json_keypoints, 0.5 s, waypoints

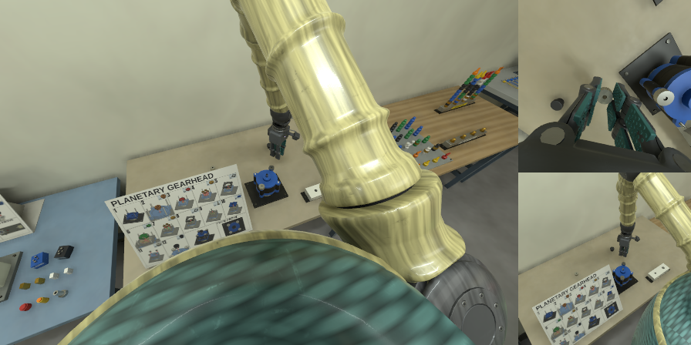R 660 -331 121, 0 0 -100, -54 84 -1, 21. Base. Head -21 53. Camera 119 -28 793, 55 -22 -80, -37 -93 0
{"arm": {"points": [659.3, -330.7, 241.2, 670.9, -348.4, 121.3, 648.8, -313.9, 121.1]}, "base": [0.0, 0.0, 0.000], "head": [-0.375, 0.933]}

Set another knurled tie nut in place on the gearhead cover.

{"arm": {"points": [618.0, -245.9, 287.1, 622.0, -254.4, 167.1, 612.4, -236.5, 167.2]}, "base": [-0.1, 0.0, 0.000]}
